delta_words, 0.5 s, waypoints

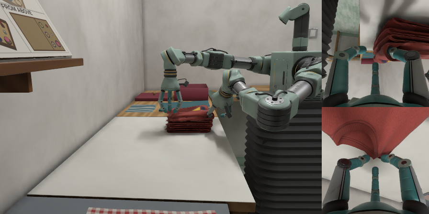R 37 259 1239, -2 100 -3, 1 -3 -100, 30, tips 0 -23 146, 20 12 147, -20 11 146. L 249 278 1243, -12 71 70, -80 35 -49, 49, tips 0 33 146, 28 -16 147, -28 -16 147. Base. Camera 368, 0 20 98, 100 2 0

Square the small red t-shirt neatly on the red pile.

R right 14 up 11 away 11 open 1t500500500i500500500m500500500 L left 1 down 1 tipaway 0 open 2t500502501i500500500m500500500 B500500500
